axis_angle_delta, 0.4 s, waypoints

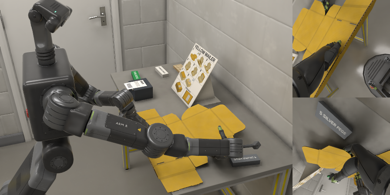R 642 -160 883, 18 98 -3, 0 -3 -100, 96, tips 15 -12 123, 21 97 126, 4 106 125, -13 107 121, -28 104 102. L 320 36 819, -24 11 -96, -88 40 26, 31, tips 55 -104 74, 27 -143 97, 4 -155 99, -18 -145 98, -40 -123 85. Base. Camera 20 -1186 1802, 24 82 -51, 95 -30 -3

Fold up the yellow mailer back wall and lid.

right thumb: 0.0 0.0 0.0; index: 0.0 0.2 -0.1; middle: 0.0 0.0 0.1; ring: 0.0 0.1 0.1; little: 0.0 0.1 -0.1
left position: 0.0 0.0 -0.8; rotation: 0.40 0.90 0.15 0.7; gripper: 3.0; thumb: 0.0 0.0 0.0; middle: 0.0 0.3 0.4; ring: 0.0 0.0 0.0; little: 0.0 0.0 0.0
base: 0.0 0.0 0.0
